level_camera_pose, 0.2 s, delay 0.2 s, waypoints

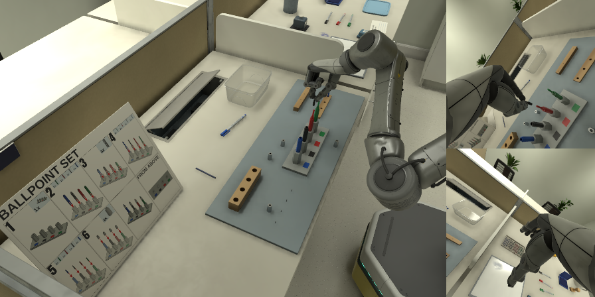R 478 447 1379, 0 100 0, -89 0 46, 104, tips 9 -10 133, 25 112 135, 7 113 135, -11 113 131. L 277 665 931, -20 98 -8, 67 8 -73, 0, tips 17 -40 134, 18 -57 136, 7 -47 73, -11 -45 65. Base. Camera 865, 0 69 73, 100 -1 0
R619612595500600500411500546104t500500500i500500500m500500500r500500500 L569666483480598492567508427000t500500500i500500500m500500500r500500500 B500500500

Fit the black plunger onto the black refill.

L562674469479597492567508427000t500496499i501505498r500500501
